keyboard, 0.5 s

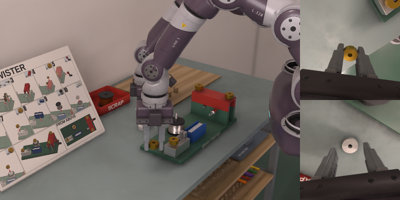R -8 748 1462, 0 100 0, 3 0 -100, 56. L 20 683 1169, 0 100 -1, 100 0 5, 28. Base. Camera 790, 1 43 90, 100 -2 0

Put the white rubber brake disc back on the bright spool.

R> a1 f20 e1 x10 L> x10
